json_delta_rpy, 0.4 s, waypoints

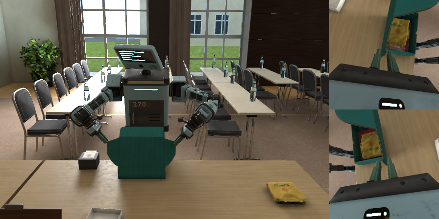R 550 -230 260, 3 64 -77, 100 -1 3, 18. L 554 198 246, 2 -64 -77, -100 1 -3, 18. Base. Camera 2158 99 941, -96 2 -29, 2 100 1

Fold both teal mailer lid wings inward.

{"right": {"position": {"x": 1.7, "y": 40.5, "z": -47.5}, "rotation": {"roll": 0.0, "pitch": -0.1, "yaw": -0.1}}, "left": {"position": {"x": 1.2, "y": -31.3, "z": -37.7}, "rotation": {"roll": 0.0, "pitch": 0.0, "yaw": 0.1}}, "base": {"forward": 0.1, "left": 0.2, "turn_left": 0.0}}
